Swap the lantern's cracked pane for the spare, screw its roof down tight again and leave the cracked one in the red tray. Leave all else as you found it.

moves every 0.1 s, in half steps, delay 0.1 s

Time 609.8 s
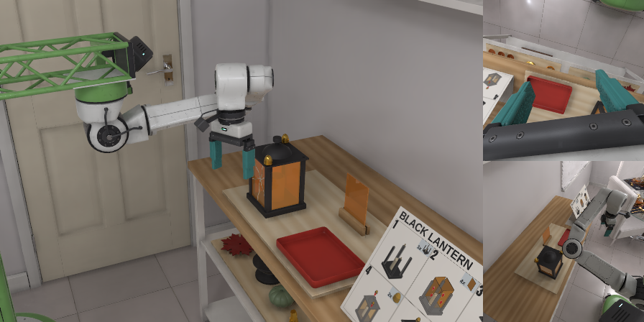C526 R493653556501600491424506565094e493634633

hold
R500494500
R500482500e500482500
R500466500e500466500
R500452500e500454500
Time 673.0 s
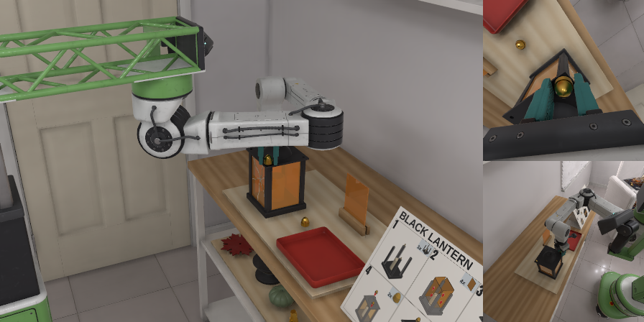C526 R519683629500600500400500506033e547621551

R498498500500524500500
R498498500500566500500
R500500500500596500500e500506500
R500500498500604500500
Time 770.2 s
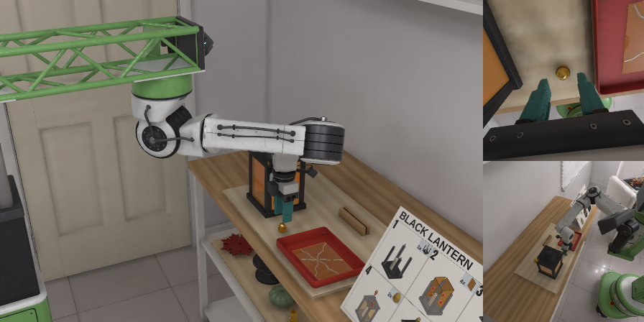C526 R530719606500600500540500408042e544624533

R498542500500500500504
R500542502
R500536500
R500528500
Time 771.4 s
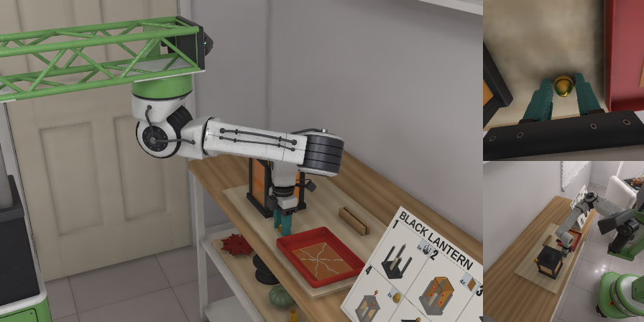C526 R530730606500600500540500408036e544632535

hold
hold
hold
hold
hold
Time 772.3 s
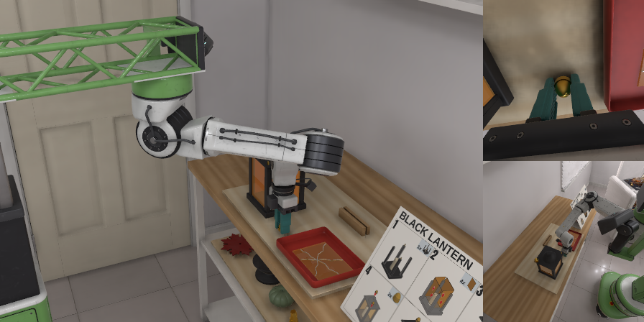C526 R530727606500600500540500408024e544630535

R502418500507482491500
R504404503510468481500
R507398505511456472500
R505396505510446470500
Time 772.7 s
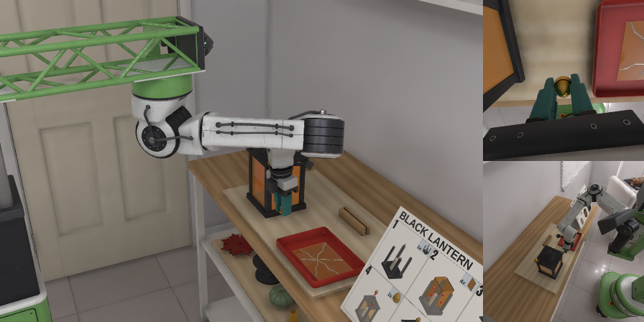C526 R531708607513599508559499419024e543614531

R504396503506440471500
R504396501497436474500
R502394502490432481500e472440469
R494400513485432492500e484484472
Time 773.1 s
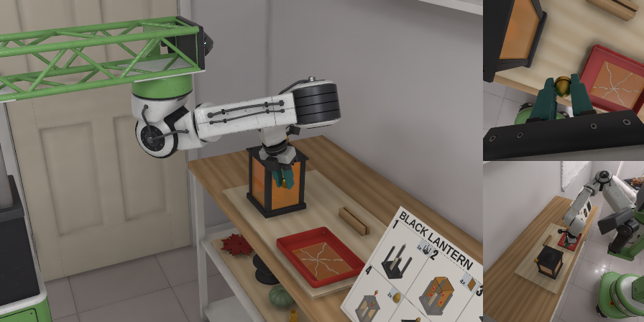C526 R531685608525596516588485455024e537596525

R485414526480436503500e498494502
R472438548477440513500
R461466570476442519500
R456496578477450521500
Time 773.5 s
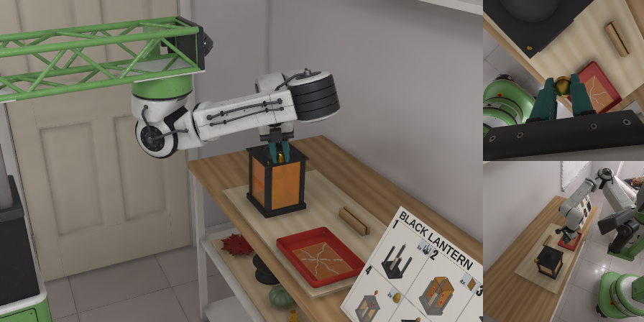C526 R527672615514598511599486495024e538594528

R459522572480460519500
R470536552488474514500
R485538528493486507500
R493528511
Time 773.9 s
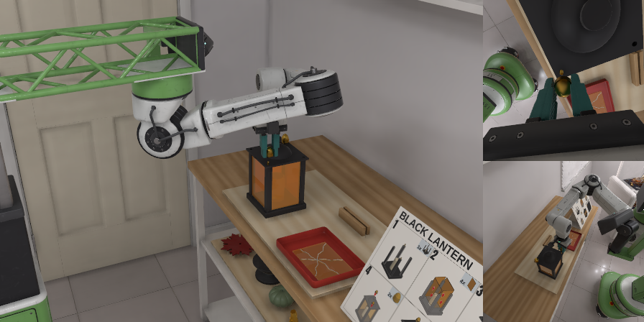C526 R520677628500600500598500522024e543600549

R498514502
hold
hold
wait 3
R498502500500492500500
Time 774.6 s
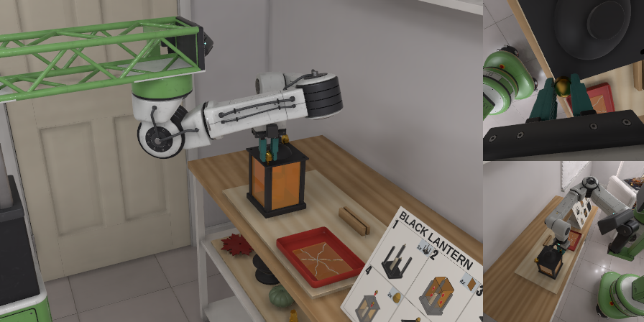C526 R519680629500600500597500523024e544602552

R498504500500476500500
R500506500500464500500
R500504500500460500500
R500504500500462500500
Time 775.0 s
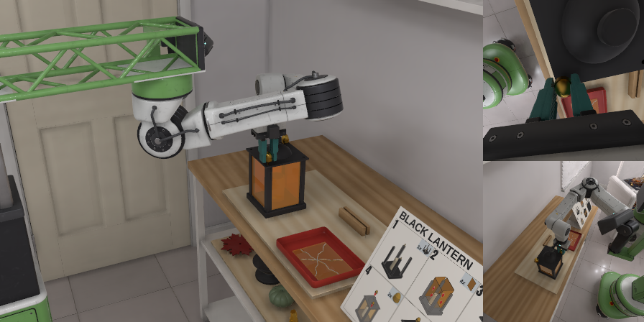C526 R519681629500600500593500538024e545604552

R500504500500462500500
R500504500500470500500
R500508500
R500508500500496500500
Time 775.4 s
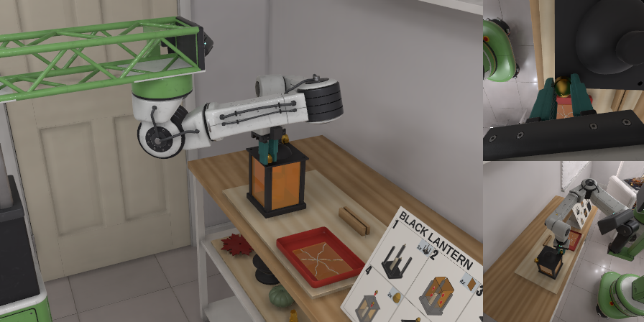C526 R519682629500600500579500561024e545606552

hold
R500498500
hold
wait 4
R498498500500544500500
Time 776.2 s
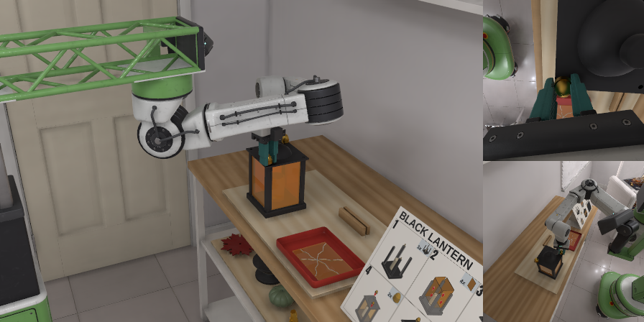C526 R519683629500600500578500562024e545606552

R498500500500588500500
R500500500500606500500
R500500500500608500500
R500500500500608500500
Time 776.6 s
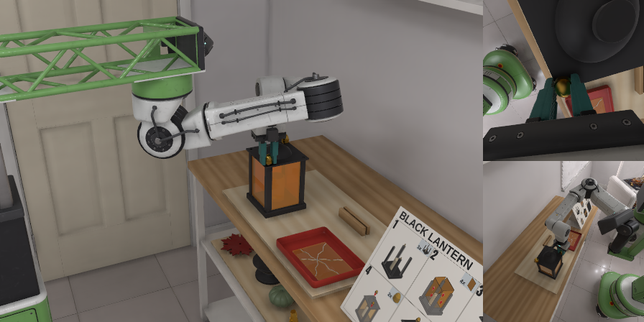C526 R519683629500600500600500506024e544603553

R500500502500608500500
R500500502500608500500
R500500500500608498500
R500500500500608498500
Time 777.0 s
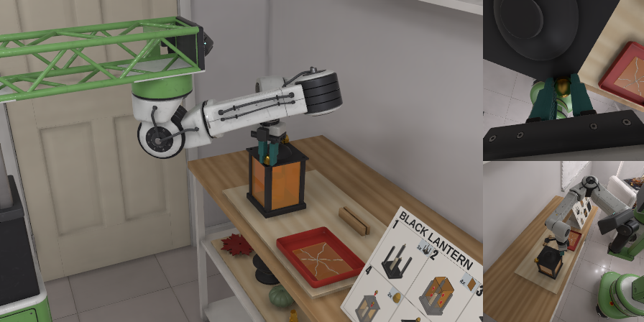C526 R519683629500600500580500440024e544600553

R500500500500608500500
R500500500500606500500
R500500500500606498500e495486509
R500500500500608498500e502508502
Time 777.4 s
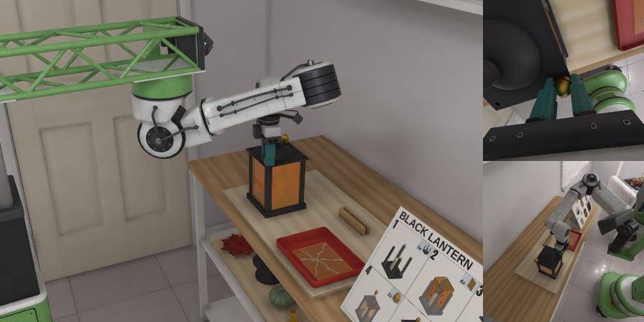C526 R519683629500600500514500401024e543596555

R500500500500608500500
R500500500500608500500
R500500500500600498500
R500500500500564500500
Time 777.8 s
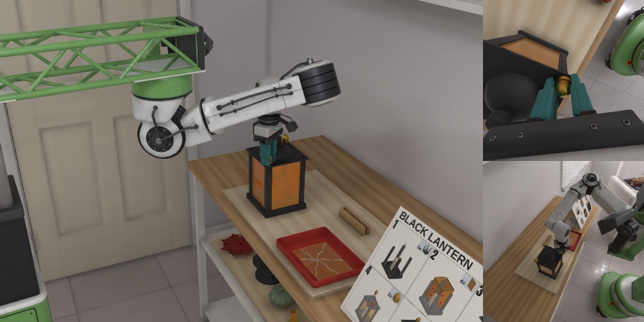C526 R519683629500600500432500427024e542594555

R500500500500524500500
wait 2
R500500500500500500514
R500500500500500500509
hold
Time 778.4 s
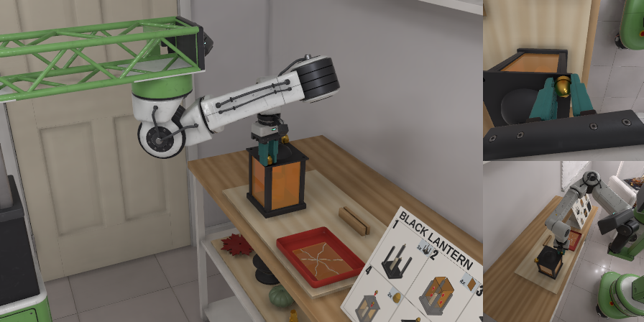C526 R519683629500600500419500441024e542593556

hold
hold
hold
R500500500500492500500
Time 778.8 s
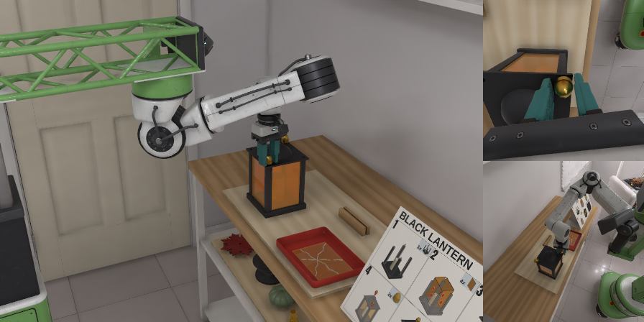C526 R519683629500600500419500441033e542593556

R500500500500456500500
R500498500500418500500
R498498500500398500500
R498500500500394500500
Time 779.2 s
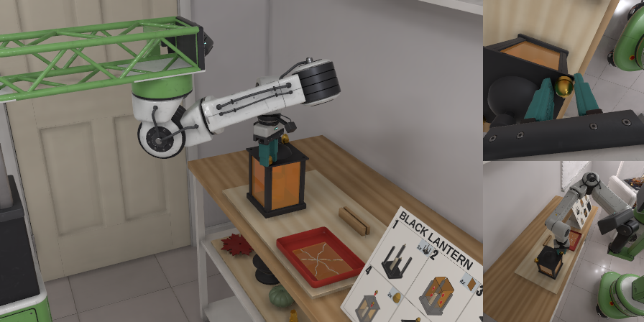C526 R520683629500600500449500414033e542595555

R500500500500394500500
R500500498500394500500
R500500500500394500500
R500500500500394500500
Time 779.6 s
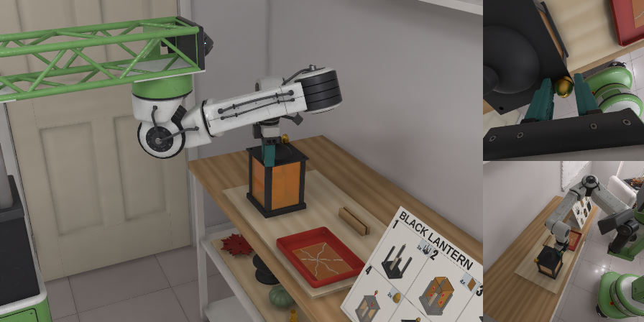C526 R519683629500600500534500406033e544601554

R500500500500394500500
R500498500500394500500
R500498500500394500500
R500500500500394500500
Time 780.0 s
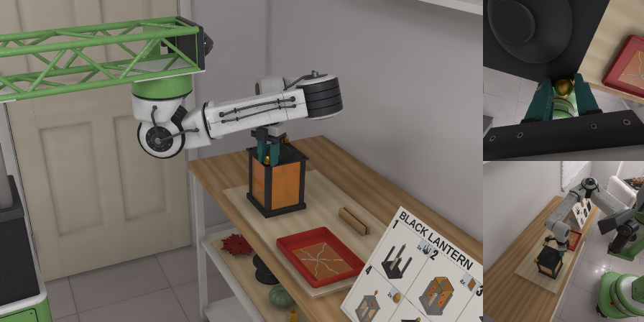C526 R519683629500600500591500458033e545604553

R500500500500394500500
R498500500500392500500
R498498500500392500500
R500498500500394500500
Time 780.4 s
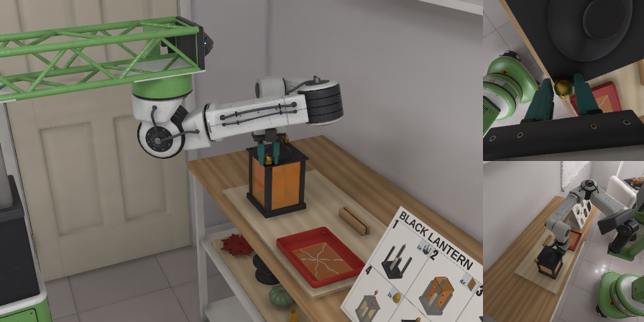C526 R519683629500600500597500525033e545607552

R500500500500394500500
R500500500500394500500
R500500500500394500500
R500500498498394500500
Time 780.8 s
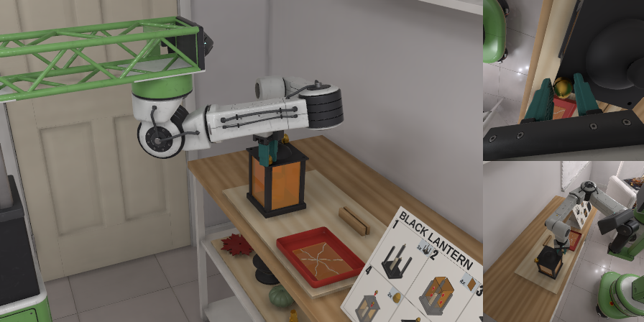C526 R519683629500600500542500591033e546610552

R500500498498394500500
R498498500500394500500
R500498500500394502500
R500500500500394500500
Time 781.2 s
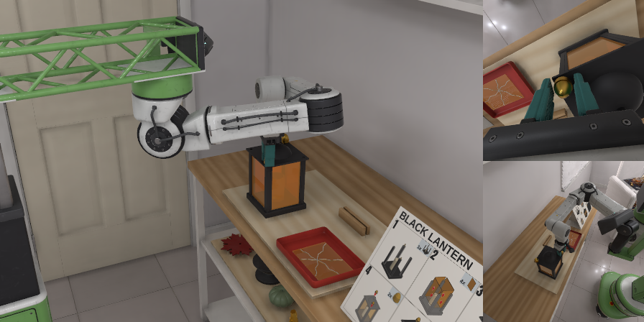C526 R519683629500600500466500594033e546612552

R500500500500394500500
R500498500500394500500
R500500500500394500500
R500500500500400500500
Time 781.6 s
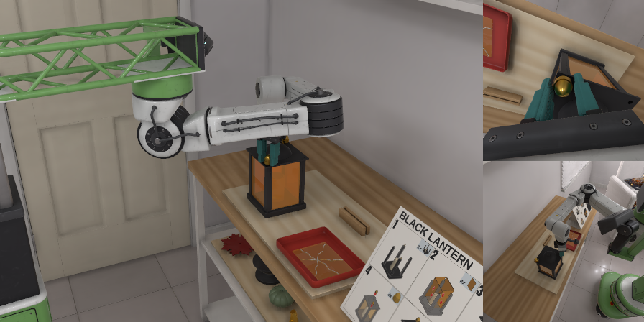C526 R519683629500600500414500551033e546613552

R500500500500436500500
hold
hold
hold
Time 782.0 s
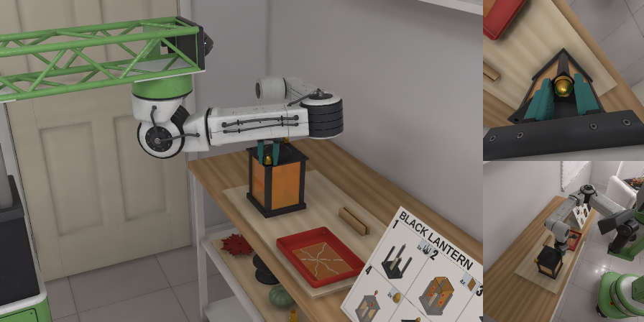C526 R519683629500600500401500515033e546614551

R500498498500500500467
hold
hold
hold
hold
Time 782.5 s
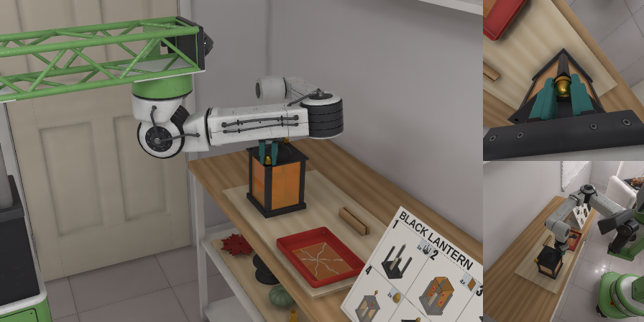C526 R519683629500600500401500515025e546614551

hold
R500500500500524500500
R500500500500566500500
R500500500500596500500
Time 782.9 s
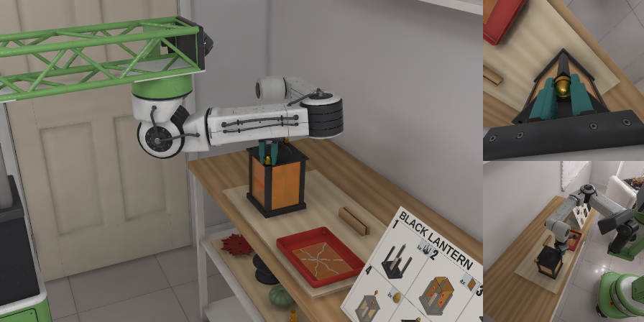C526 R519683629500600500404500528024e546614551

R500500500500604500500
R500500500500606500500
R500500500498606500500e500498502
R500500500498606500500
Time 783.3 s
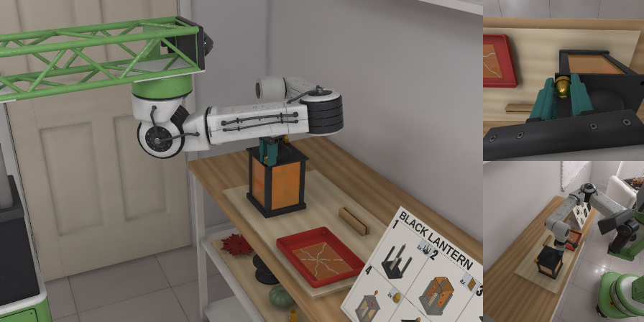C526 R519683629500600500459500591024e546612551

R500500500500606500500
R500500500500606500500
R500500500500606500500
R500500500500606500500
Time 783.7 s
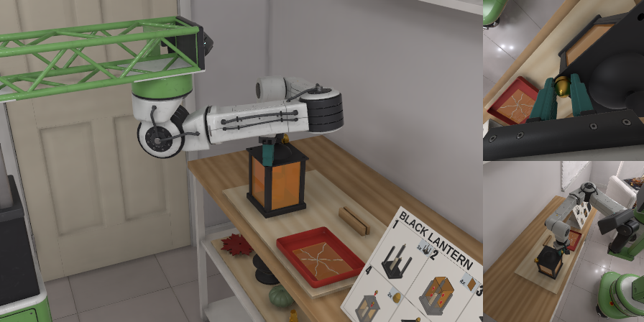C526 R519683629499600500526500597024e546611551

R500500500500606500500
R500500500500606500500
R500500500500606500500
R500500500500606500500
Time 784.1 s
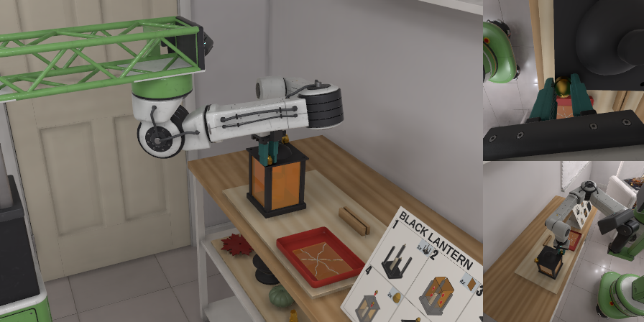C526 R519683629500600500587500550024e546609552

R500500500500606500500
R500500500500606500500
R500500500500606500500
R500500500500606500500
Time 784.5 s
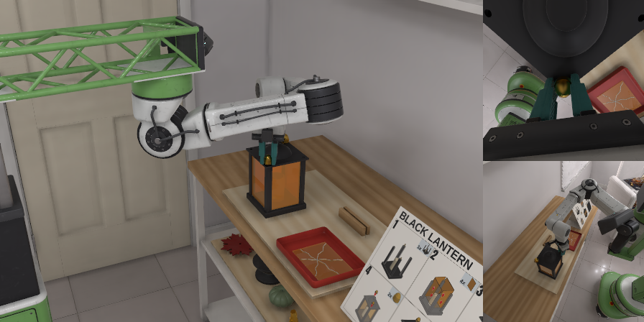C526 R519683629500600501597500474024e545606552

R500500500500608500500
R500500500500608500500
R500500500500606500500
R500500500500606500500
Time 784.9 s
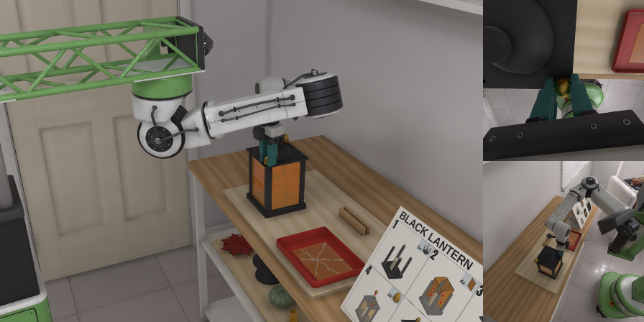C526 R519683629500600500550500413024e544602553

R500500500500606500500
R500500500500606500500
R500500500500606500500
R500500500500606500500
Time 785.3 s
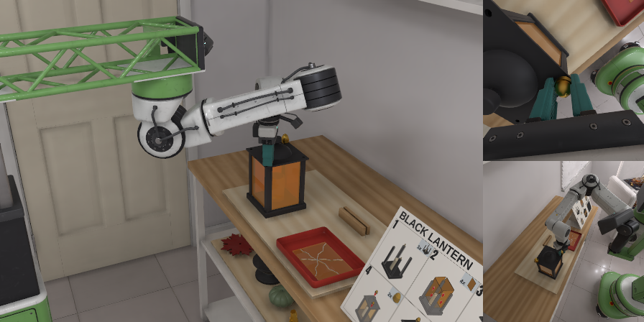C526 R519683629501600500474500403024e543598554

R500500500500606500500
R500500500500582500500
R500500500500542500500
hold
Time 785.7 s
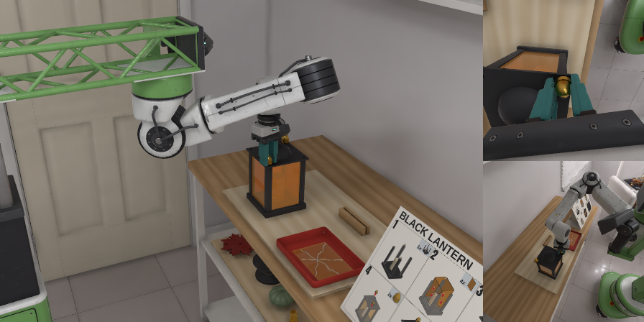C526 R519683629500600500421500439024e542594555

hold
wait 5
R500500500500500500514
R500500500500500500509
hold
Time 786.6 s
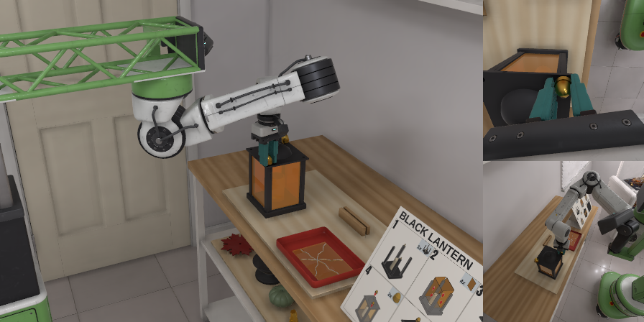C526 R519683629500600500419500441027e542594555

hold
hold
R498500500
R498500500500476500500
R500500500500434500500
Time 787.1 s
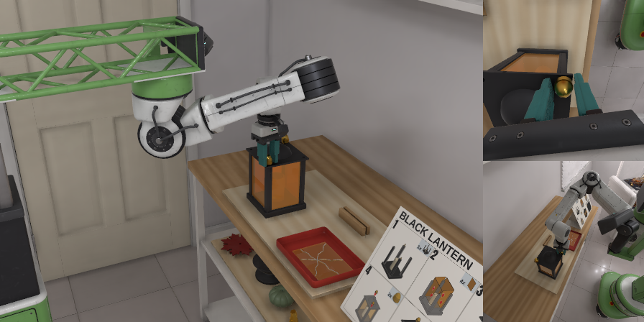C526 R519683629500600500421500439033e542594556

R500500500500404500500
R500500498500396500500
R500498500500394500500
R500500500500394500500
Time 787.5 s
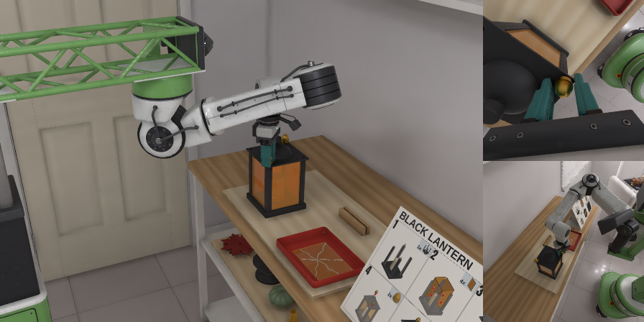C526 R519683629500600500477500403033e543597554

R500500500500394500500
R500500500500394500500
R500500500500394500500
R500500500500394500500
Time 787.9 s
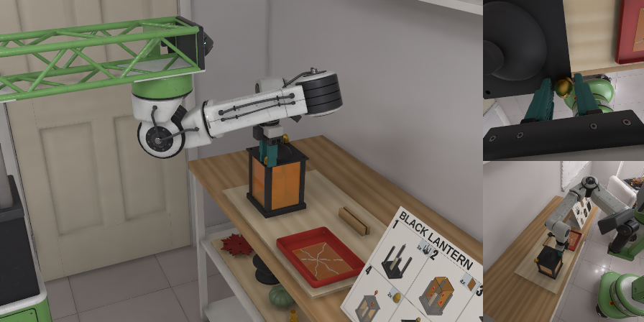C526 R519683629500600500561500420033e544602553

R500498500500394500500
R498498500500394500500
R500500500500394500500
R500500498500394500500
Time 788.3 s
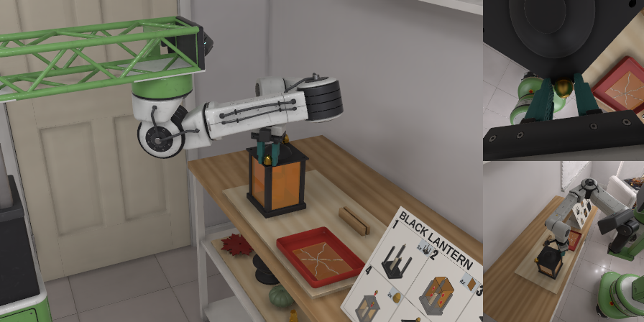C526 R519683629500600500597500477033e545605553

R500500500500394500500
R498498500500394500500
R500500500500394500500
R500500498500394500500
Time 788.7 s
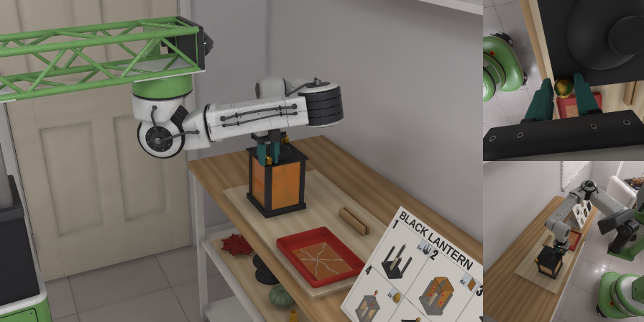C526 R519683629500600500585500552033e545608552

R500500500500394500500
R500498500500392500500
R500498500500392500500
R500500500500394500500
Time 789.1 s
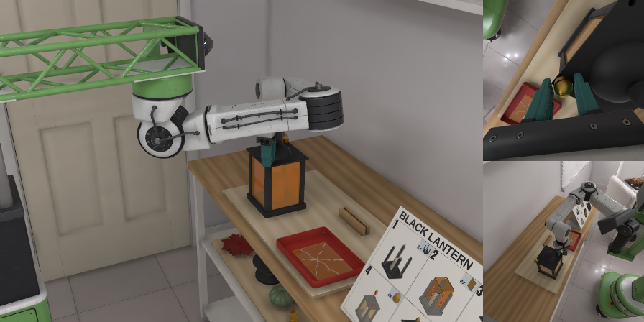C526 R519683629500600500523500597033e546610552

R498500500498394500500
R500500500498394500500
R500500500500394500500
R500500500500394500500
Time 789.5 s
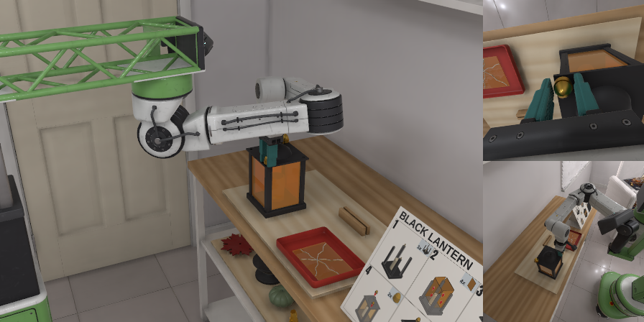C526 R519683629500600499439500579033e546613552

R500498500500394500500
R500498500500394500500
R500500498500418500500
R500500498500458500500
